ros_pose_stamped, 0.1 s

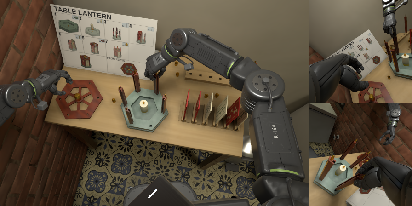R 567 -18 209, 0 0 -100, -23 97 0, 10, tips 13 28 105, 20 48 106, 6 52 105, -8 35 52, -18 34 47. L 532 299 260, 3 -27 -96, -88 45 -15, 30, tips 12 -18 105, 20 -60 105, 6 -61 105, -8 -34 55, -18 -33 50. Base. Camera 151 25 1063, 34 -3 -94, -9 -100 0
right_pose: {position: {x: 0.5670, y: -0.0182, z: 0.2092}, orientation: {x: -0.116, y: 0.993, z: 0.001, w: 0.000}}
right_gripper: {position: 0.0095}
right_thumb: {thumb_x: 0.0133, thumb_y: 0.0282, thumb_z: 0.1053}
right_index: {index_x: 0.0200, index_y: 0.0485, index_z: 0.1058}
right_middle: {middle_x: 0.0055, middle_y: 0.0522, middle_z: 0.1053}
right_ring: {ring_x: -0.0083, ring_y: 0.0345, ring_z: 0.0521}
right_little: {little_x: -0.0181, little_y: 0.0337, little_z: 0.0470}
left_pose: {position: {x: 0.5317, y: 0.2992, z: 0.2596}, orientation: {x: 0.510, y: -0.849, z: 0.126, w: 0.059}}
left_gripper: {position: 0.0297}
left_thumb: {thumb_x: 0.0123, thumb_y: -0.0182, thumb_z: 0.1046}
left_index: {index_x: 0.0202, index_y: -0.0603, index_z: 0.1050}
left_middle: {middle_x: 0.0056, middle_y: -0.0605, middle_z: 0.1053}
left_ring: {ring_x: -0.0080, ring_y: -0.0335, ring_z: 0.0553}
left_little: {little_x: -0.0182, little_y: -0.0330, little_z: 0.0498}
base: {forward: 0.0000, left: 0.0000, turn_left: 0.000}

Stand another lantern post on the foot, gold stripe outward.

right_pose: {position: {x: 0.5662, y: -0.0200, z: 0.2073}, orientation: {x: -0.116, y: 0.993, z: 0.000, w: 0.000}}
right_gripper: {position: 0.0000}
right_thumb: {thumb_x: 0.0137, thumb_y: 0.0333, thumb_z: 0.1041}
right_index: {index_x: 0.0200, index_y: 0.0463, index_z: 0.1052}
right_middle: {middle_x: 0.0055, middle_y: 0.0505, middle_z: 0.1047}
right_ring: {ring_x: -0.0084, ring_y: 0.0342, ring_z: 0.0523}
right_little: {little_x: -0.0179, little_y: 0.0337, little_z: 0.0470}
left_pose: {position: {x: 0.5317, y: 0.2990, z: 0.2597}, orientation: {x: 0.510, y: -0.849, z: 0.126, w: 0.058}}
left_gripper: {position: 0.0292}
left_thumb: {thumb_x: 0.0124, thumb_y: -0.0187, thumb_z: 0.1046}
left_ring: {ring_x: -0.0080, ring_y: -0.0334, ring_z: 0.0553}
left_little: {little_x: -0.0181, little_y: -0.0330, little_z: 0.0498}
